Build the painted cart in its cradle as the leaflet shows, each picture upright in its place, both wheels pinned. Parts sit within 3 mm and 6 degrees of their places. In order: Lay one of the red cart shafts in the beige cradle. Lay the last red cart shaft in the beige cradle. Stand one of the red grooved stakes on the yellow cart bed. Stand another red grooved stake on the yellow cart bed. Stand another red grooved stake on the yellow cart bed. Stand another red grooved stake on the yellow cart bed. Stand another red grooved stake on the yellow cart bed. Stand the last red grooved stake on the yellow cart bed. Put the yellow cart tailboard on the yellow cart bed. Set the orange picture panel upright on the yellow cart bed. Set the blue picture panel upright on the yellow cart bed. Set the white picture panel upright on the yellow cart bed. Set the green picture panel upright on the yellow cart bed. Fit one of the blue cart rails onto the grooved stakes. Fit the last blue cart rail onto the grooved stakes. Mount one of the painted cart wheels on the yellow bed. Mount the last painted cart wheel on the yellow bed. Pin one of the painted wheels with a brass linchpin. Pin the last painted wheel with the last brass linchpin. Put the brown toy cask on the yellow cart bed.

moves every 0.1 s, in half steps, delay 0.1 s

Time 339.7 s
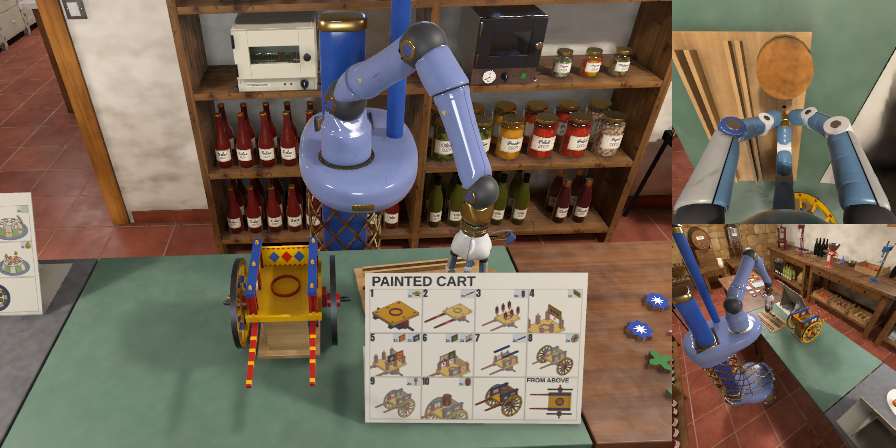C537 R572715479500600501461501408008t500488646i512507645m492505646e543589521

R483490492499510503500i493497497
R464482485496518505500t500505497
R448474478495526508500t500506497
R438470473494532509500e486478511
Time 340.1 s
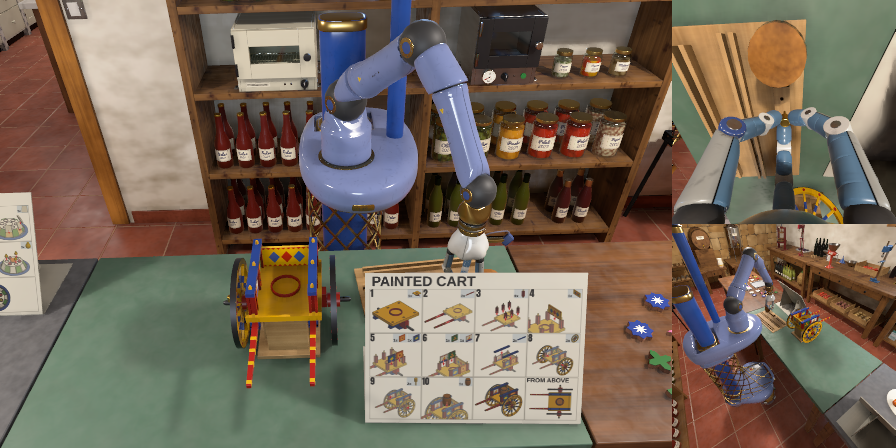C537 R567713477498600500452499412007t500489646i512507645m492505646e542587523

R433472472492534510500i493496496m508495495e488480510
R431472473491536513500i492496496m509494495e491484513
R429472476493536511500t500507497e494486513
R427470477493536511500e494486513
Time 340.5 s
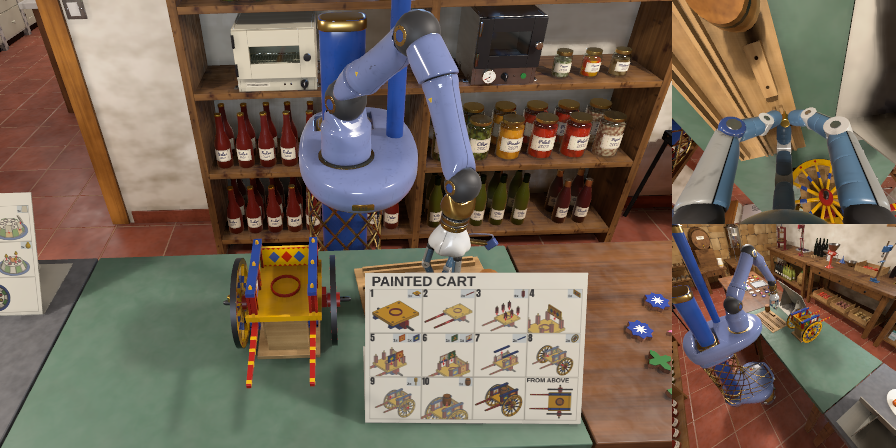C537 R552707472490599496432490427007t500489646i512507645m492505646e539583525

R427470477493536511500
R430470475491536513500
R432468474491536513500
R433468476493534511500
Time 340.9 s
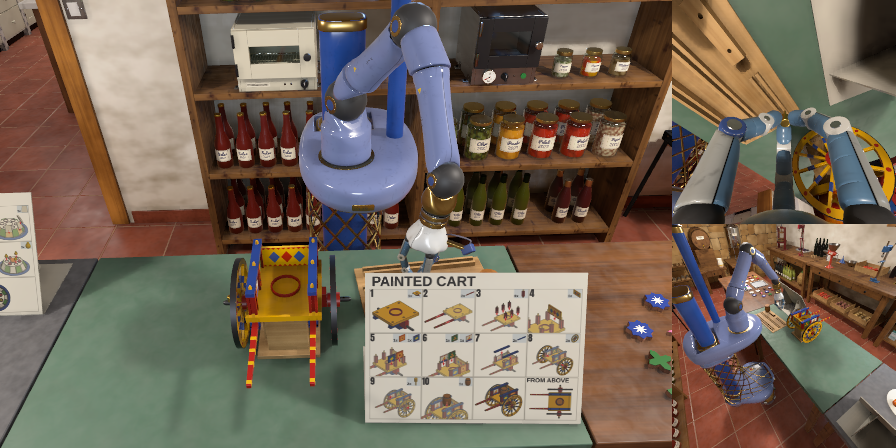C537 R537700467481598495416481449007t500489646i512507645m492505646e538581527

R432472474493534511500
R430474475493536511500
R429472476493536511500
R429472476491534513500
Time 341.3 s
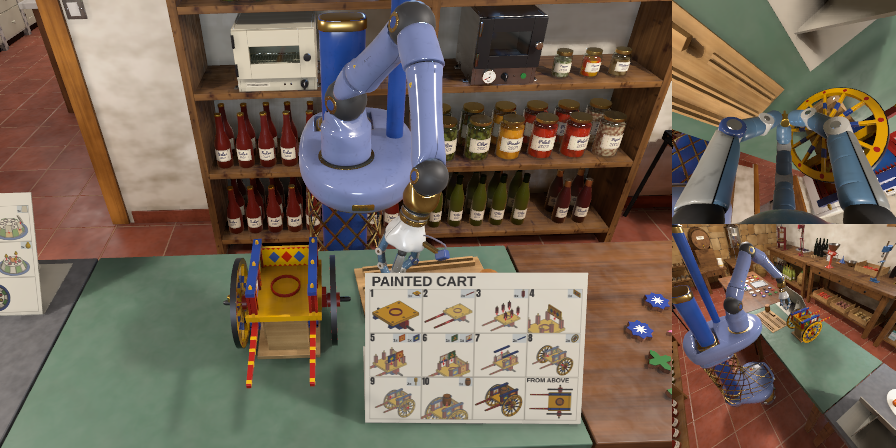C537 R519693462472596497407472476007t500489646i512507645m492505646e537581526

R431482473493534511500
R435498472495530510500
R450520480495520508500
R469536491
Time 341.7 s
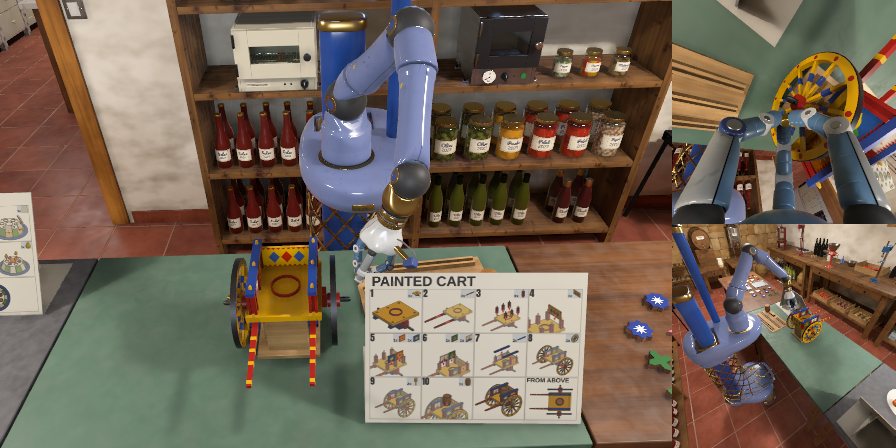C537 R507692457465594500406465496007t500489646i512508645m492505646e536585521

R485528498498502501500
R494512499
hold
Ri492496495m508495495
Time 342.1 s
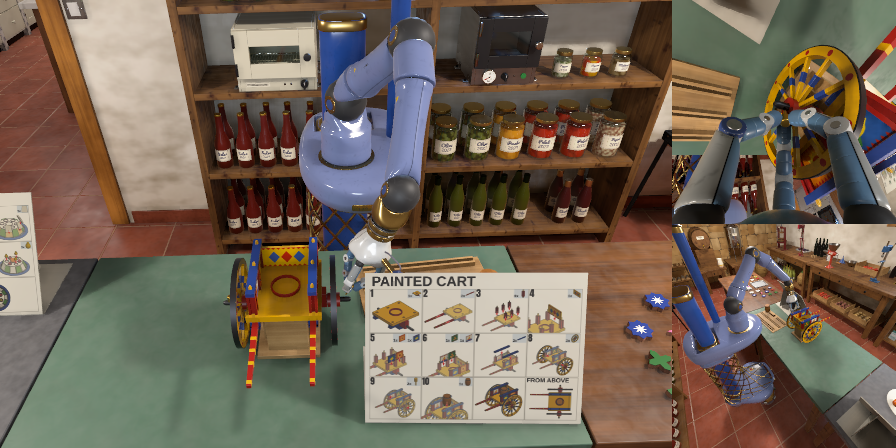C537 R504697457464593500407464499007t500489646i512508645m492505646e536587519

hold
R496500500499500498500t499506497i493496496m507496496
R494502501500500496500i494496497m506497497
R492504503500500493500t499505497
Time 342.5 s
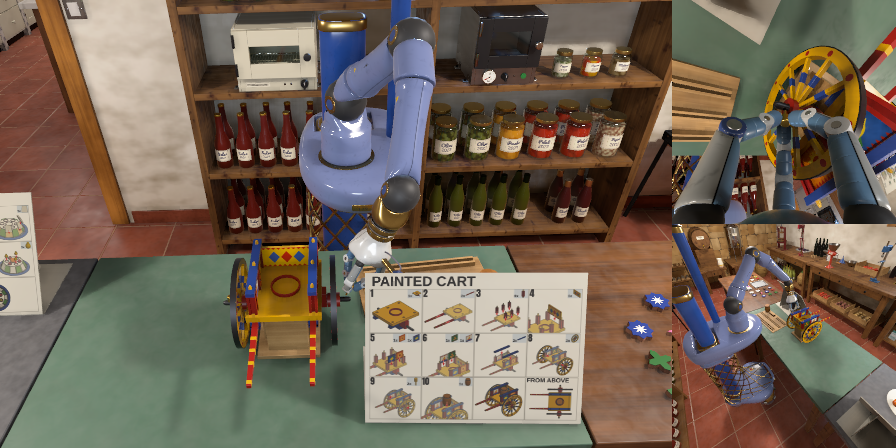C537 R503697457465594499406465499007t500489646i511508645m492505646e535586519

R492504503500500493500t499505497
R495506503500500493500t499505497i494497497
R497510502501500494500
R496512500t499505498
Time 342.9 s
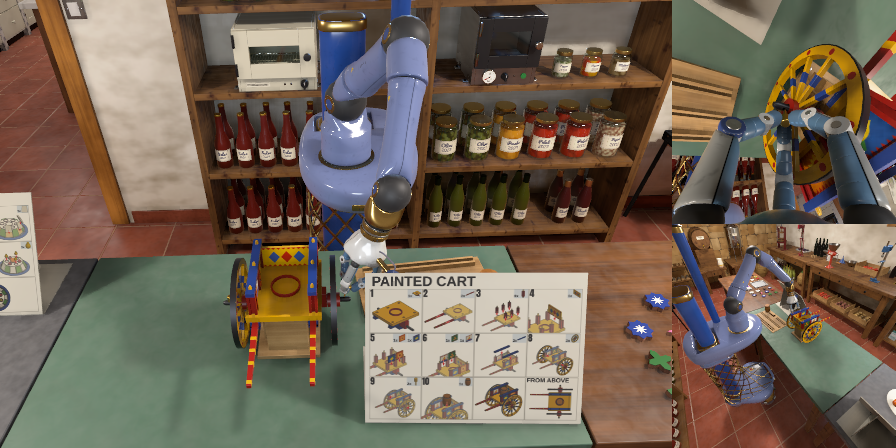C537 R502698457470595499405470499007t500489645i512508645m492505646e532586518

R497512499t499505498
R495510503499500503500t499505498
R489508505500500507500t499505498
R489510502499500510500
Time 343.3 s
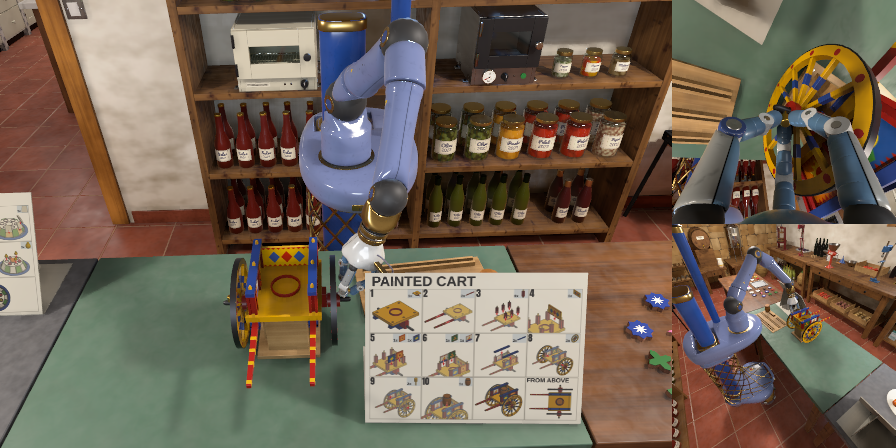C537 R501700458469595500405469499007t500489646i512508645m492505646e533587517

R493510500499500510500
R496508500
hold
Rt499505497i495495497
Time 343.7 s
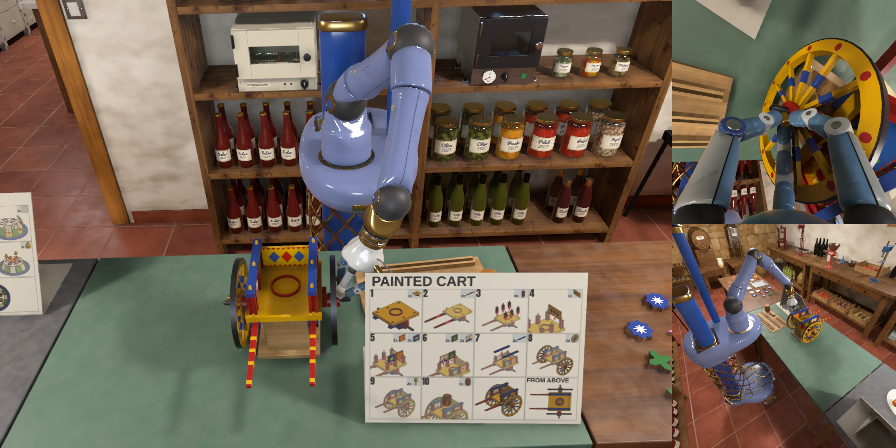C537 R500702458464593500407464499007t500489646i511509645m492505646e536589517

hold
Rt499504498i496496498m504498498
Rt500501500i498499499m501499499
Rt500500501i500501500m499500500
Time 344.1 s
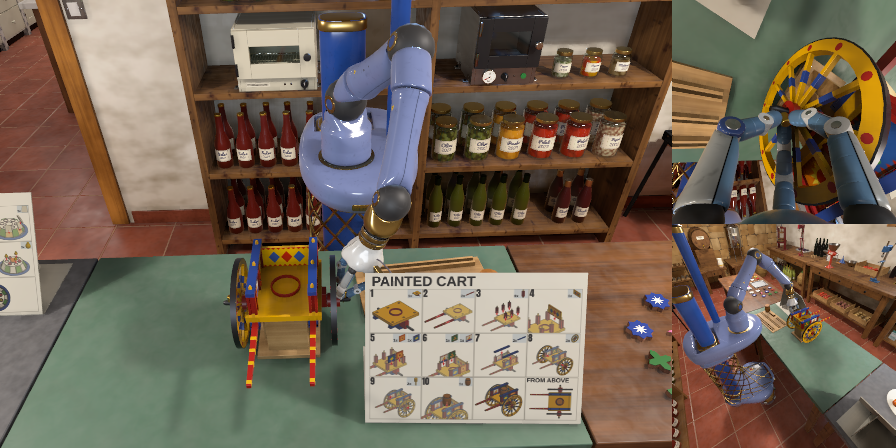C537 R500702458464593500407464499008t500488645i512508645m492505646e536589517

Rt500499500i501501500m499501500
Rt500498500i501501500m498501500
Rt500497500i502501500m498501500
Rt500493501i504502500m494503500
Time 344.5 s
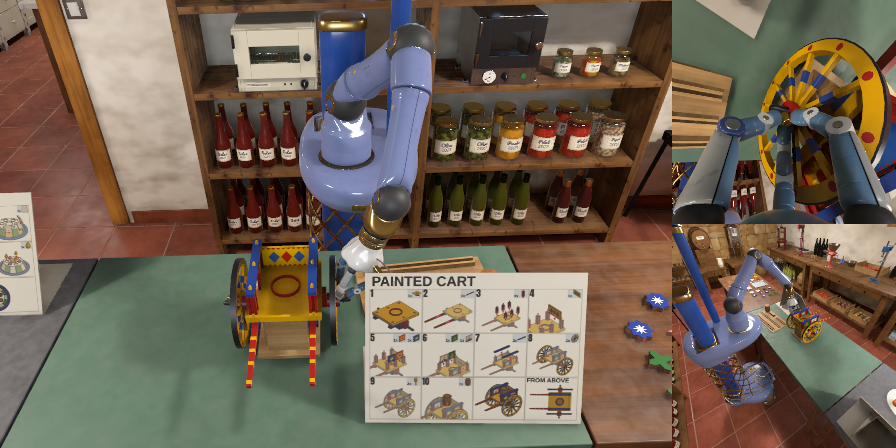C537 R500702458464593500407464499011t500488645i514510646m490506646e536589517

Rt500491501i506503500m494504500
Rt500490501i507503500m494503500
Rt500491502i507502501
Ri506502501
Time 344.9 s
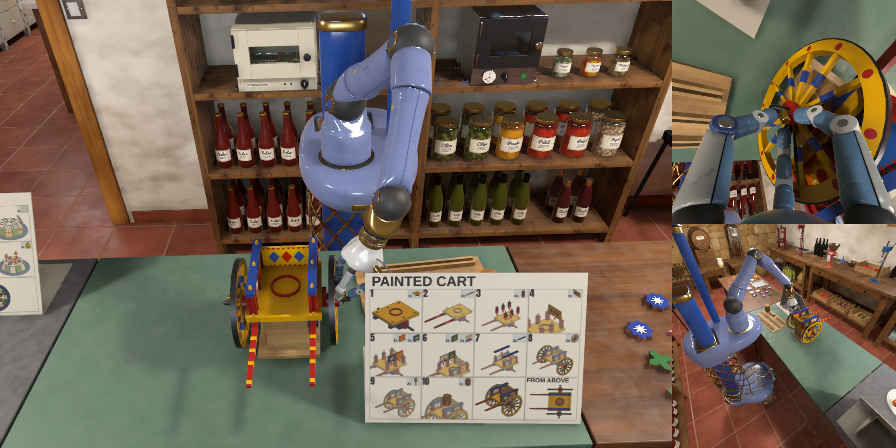C537 R500702458464593500407464499025t500479646i519512646m484509646e536589517

Rt500501500
Rt500503500i500500501
Ri498499500
Rt500502500i497499500
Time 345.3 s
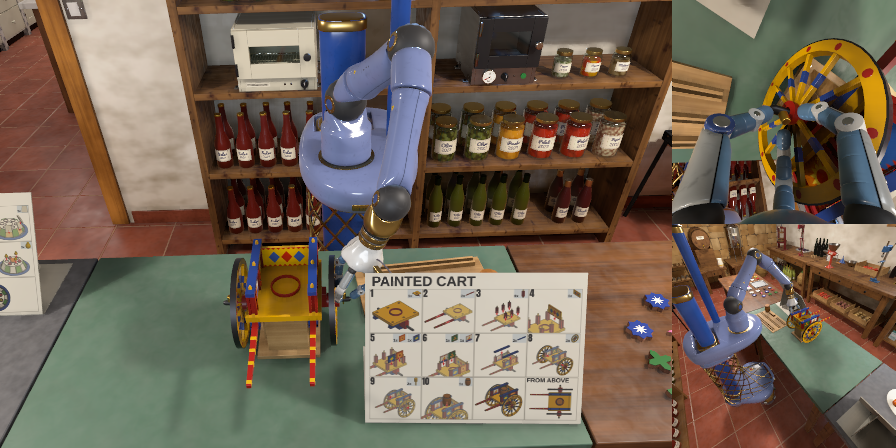C537 R500702458464593500407464499029t500478647i523513647m483510646e536589517

R500496500i497499500
R506482499
R513466499
R519452500i499499500
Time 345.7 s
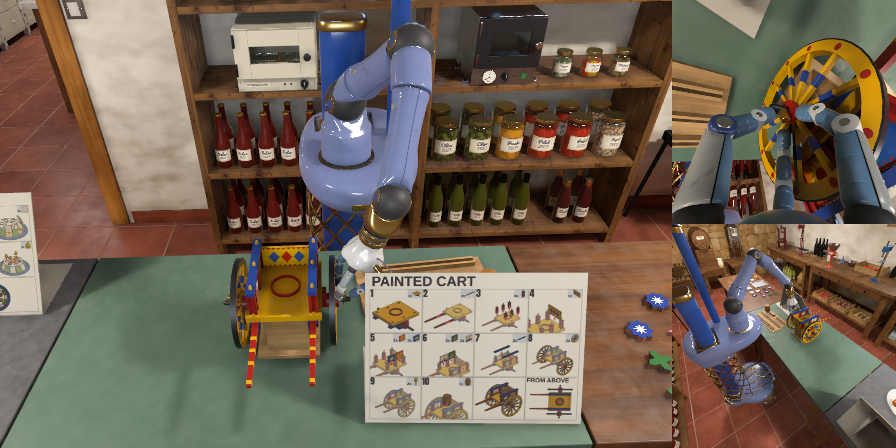C537 R501700458464593499407464499026t500480647i520512647m483510646e536587519

R518450503i498499500
R511466503i497498500
Ri498499500
hold
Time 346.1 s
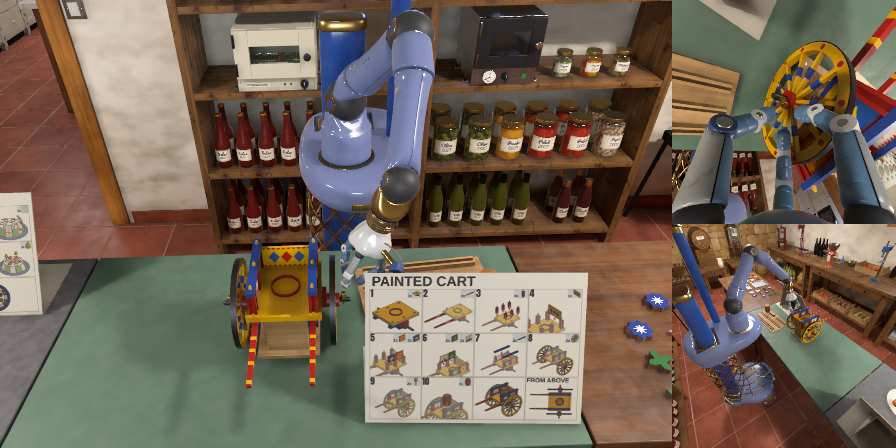C537 R504692458464593499407464499024t500480647i518510647m483510646e536584522

hold
R526504507501498497500t500497500i502501500m497502500
R555508515500498493500t500492500i507504500m492505500
R576508523501498490500t500486500i512507500m488507500
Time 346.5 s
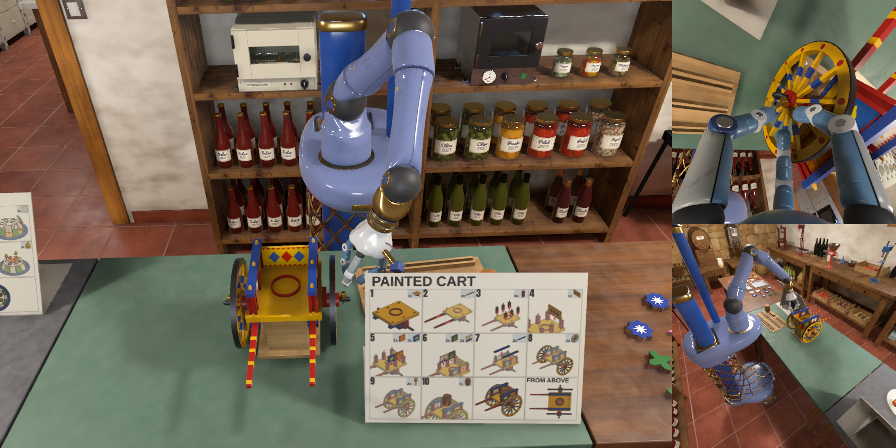C537 R507692459465594499406465498027t500478647i518511647m482510646e537583523

R585506527501498487500t500483500i515509500m485509500
R594508529501496487500t500485500i514508500m486508500
R596510529501496487500t500490500
R599512530502496485500
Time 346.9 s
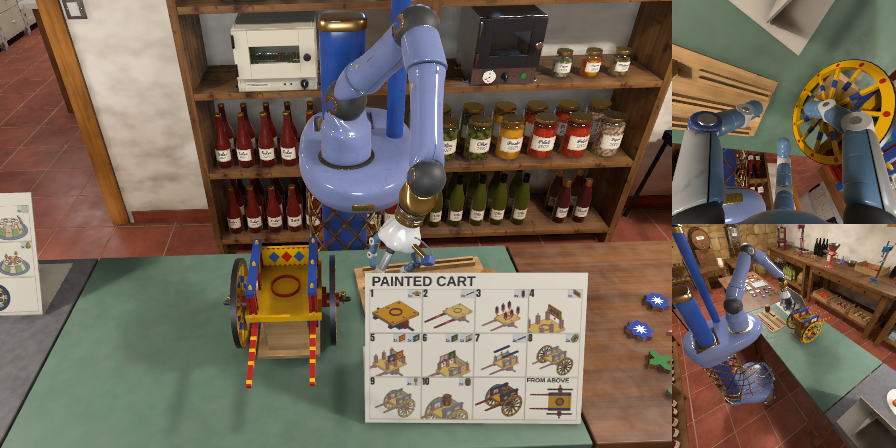C537 R529695465474597499403474495066t500459647i535520647m465520646e541582528

R600512532502496485500
R601512533502498485500
R602512535502498485500
R603512537502496485500
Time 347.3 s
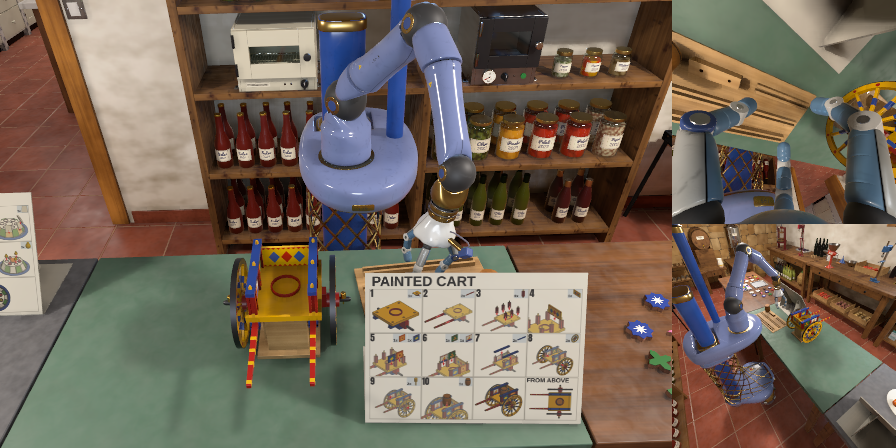C537 R548697470484599499402484493069t500457647i537521647m463521646e546583531

R603512537503496486500
R601512533501496487500
R599510530500496486500
R594510529502498485500
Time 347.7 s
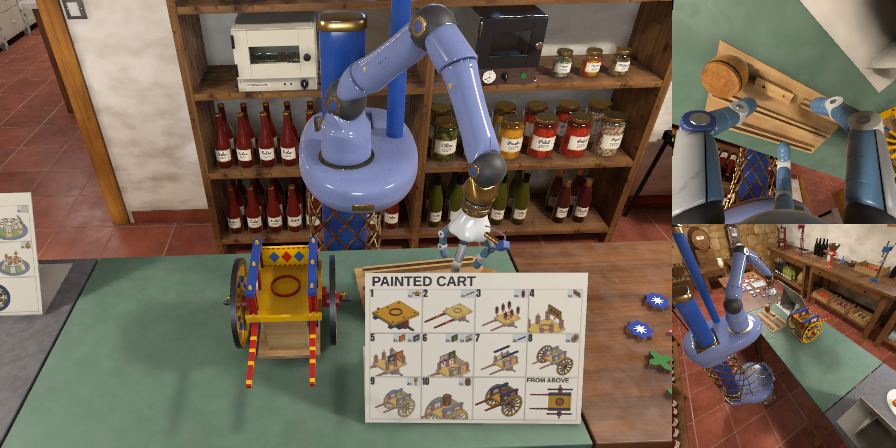C537 R574700478494600500401494490070t500457647i537521647m463521646e551585534

R584516525501498487500
R558530518501498490500
R527542509
R507530503
